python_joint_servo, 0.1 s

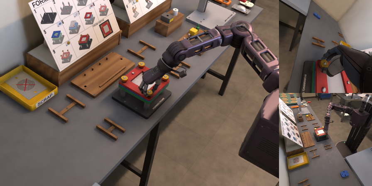R joints 101 36 -108 97 96 -41 2, 530 -34 114, 0 -1 -100, 54 84 -1, 18, tips 9 25 103, 21 54 105, 4 57 104, -8 34 52, -17 33 47. Torso joints 569. Base. Camera 83 892 1080, 34 -64 -69, -82 -56 11
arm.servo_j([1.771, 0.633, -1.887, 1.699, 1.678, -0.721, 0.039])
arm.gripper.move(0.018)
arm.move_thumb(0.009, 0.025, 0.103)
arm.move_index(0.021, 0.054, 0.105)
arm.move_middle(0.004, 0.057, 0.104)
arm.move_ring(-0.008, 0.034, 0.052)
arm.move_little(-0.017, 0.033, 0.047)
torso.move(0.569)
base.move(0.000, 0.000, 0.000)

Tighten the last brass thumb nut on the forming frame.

arm.servo_j([1.838, 0.611, -1.959, 1.827, 1.282, -0.775, 0.774])
arm.gripper.move(0.003)
arm.move_thumb(0.017, 0.056, 0.089)
arm.move_index(0.018, 0.039, 0.099)
arm.move_middle(0.004, 0.041, 0.098)
arm.move_ring(-0.009, 0.034, 0.051)
arm.move_little(-0.017, 0.033, 0.045)
